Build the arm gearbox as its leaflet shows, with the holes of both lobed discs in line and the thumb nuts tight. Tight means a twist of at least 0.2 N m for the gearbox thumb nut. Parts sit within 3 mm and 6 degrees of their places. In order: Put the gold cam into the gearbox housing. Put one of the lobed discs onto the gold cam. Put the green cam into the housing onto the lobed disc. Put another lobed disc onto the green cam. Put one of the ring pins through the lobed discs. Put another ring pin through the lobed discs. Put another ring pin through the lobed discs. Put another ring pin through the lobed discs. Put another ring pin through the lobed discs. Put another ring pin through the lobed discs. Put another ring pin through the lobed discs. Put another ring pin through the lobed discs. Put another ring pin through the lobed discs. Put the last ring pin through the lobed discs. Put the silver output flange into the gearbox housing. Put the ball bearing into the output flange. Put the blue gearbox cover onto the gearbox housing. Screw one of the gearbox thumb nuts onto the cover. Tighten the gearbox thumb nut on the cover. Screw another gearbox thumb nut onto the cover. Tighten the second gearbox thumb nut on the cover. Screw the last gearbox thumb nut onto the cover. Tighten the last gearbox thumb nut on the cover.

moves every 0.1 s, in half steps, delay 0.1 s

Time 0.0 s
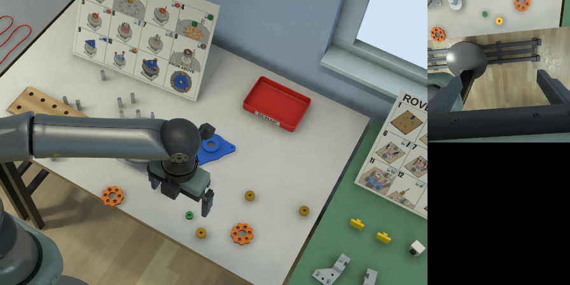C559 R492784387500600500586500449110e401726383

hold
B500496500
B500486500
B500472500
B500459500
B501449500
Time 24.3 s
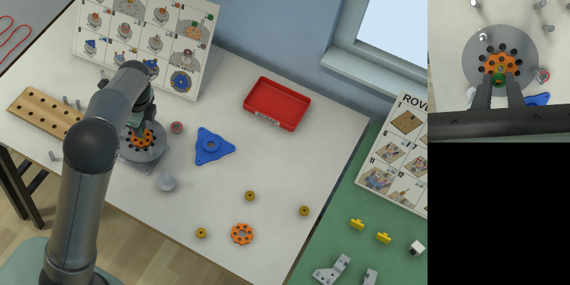C559 R462841464500600500529500596019e453733388

R499520502
hold
hold
hold
R500504500500498500500
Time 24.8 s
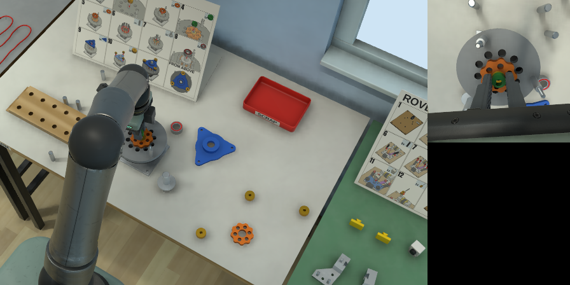C559 R462845464500600500527500596019e455734391

R500508500
R500510500
R500510500
R500514500
R500516500
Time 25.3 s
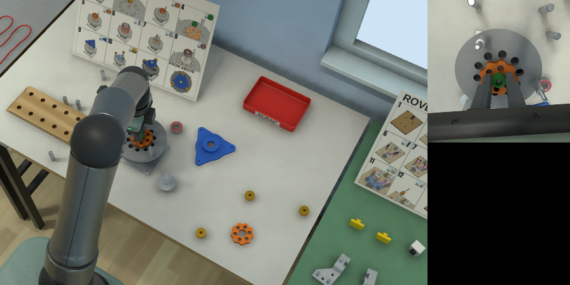C559 R462847464500600500526500597019e455735392

hold
hold
R500504500500500500540
R500504500500500500540
R500502500500500500540
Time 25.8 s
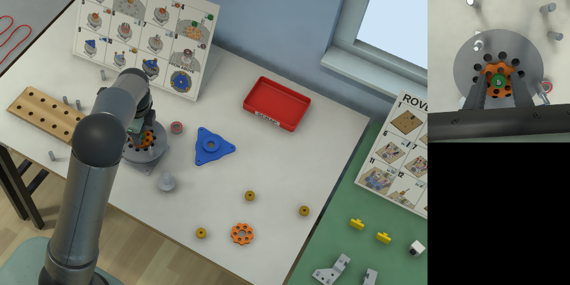C559 R462849465500600500526500597049e456735392

hold
hold
hold
R500492500
R500476500
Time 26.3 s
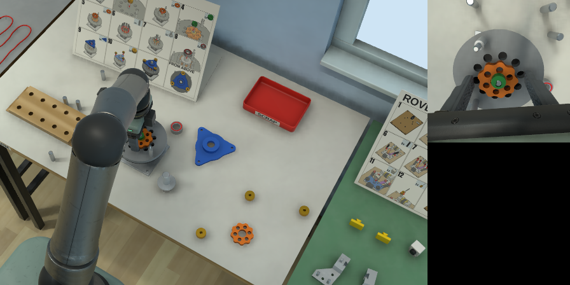C559 R462849464500600500526500597074e456736393

R507454495500506500500
R517436484500518500500
R536436467500532500500
R557454447500544500500
R573478434500552500500
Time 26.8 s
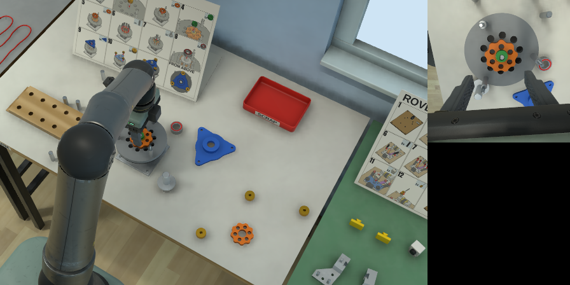C559 R468835459500600500543500590074e452731384

R577498430500556500500
R577512430499560502500
R577520430500562500500
R576526432500564500500
R576528432498566499500
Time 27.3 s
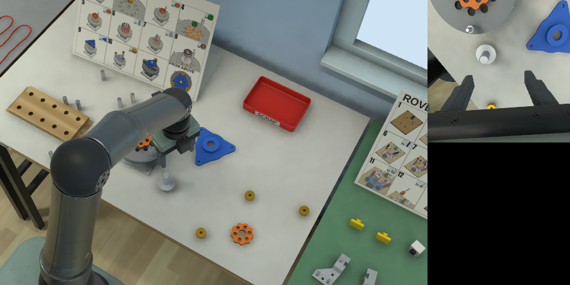C559 R489836440500600500585500553074e450728375

R576530432498566499500
R575530431500564500500
R576530432500564500500
R576532432500562500500
R573536434500558500500
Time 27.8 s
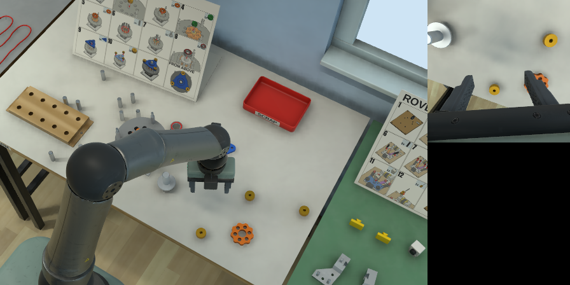C559 R511845421500600500600500493074e457730374

R573540434498556499500
R567546440498550499500
R558554449501542498500
R542552463501530498500
R522544480500516500500
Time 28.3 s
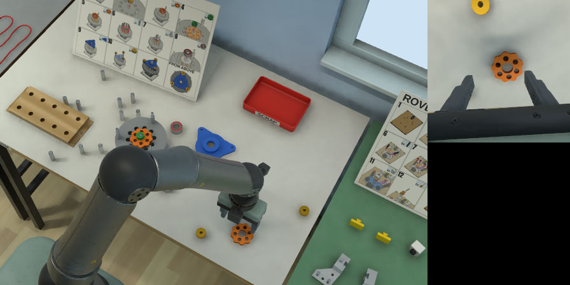C559 R529858405500600500585500448074e470735376

R507528490
R501512498
hold
hold
R500500500
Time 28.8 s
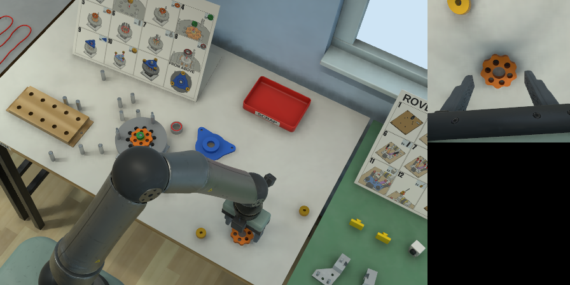C559 R530863404500600500583500444074e475738377

R500508500
R502522501
R502530501
R500530500
R500522500
